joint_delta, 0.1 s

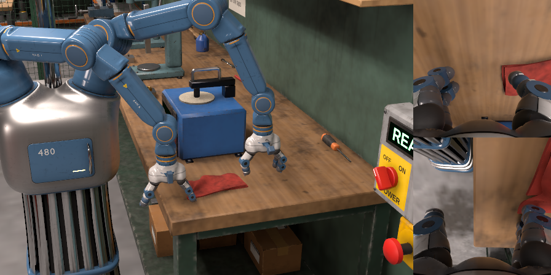R joints -52 96 3 67 -25 35 -15, 297 290 873, 0 1 -100, 0 100 1, 115, tips 0 -72 116, 15 70 118, -15 70 117. L joints 47 50 -22 90 13 24 21, 273 595 920, 0 3 -100, 0 -100 -3, 80, tips 0 52 116, 15 -51 117, -15 -50 118. Torso joints 362. Camera 1710 8 1682, -88 25 -40, 27 96 0

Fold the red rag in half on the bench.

R495503499498500504504500t500500500i500497502 L500501500499500501500499t500500500i500500500m500500500
